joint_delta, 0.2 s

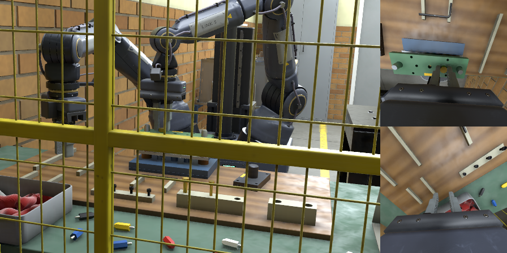R joints 5 56 20 44 -36 86 -140, 646 -230 104, 0 0 -100, 49 87 0, 26. L joints -38 41 10 88 -22 67 58, 389 -89 124, 0 0 -100, 0 -100 0, 17. Torso joints 480. Base. Camera 1566 296 376, -95 -25 -20, -26 96 4

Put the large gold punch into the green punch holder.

R500500500499500500500500 L501503499504499493501483 B500500500
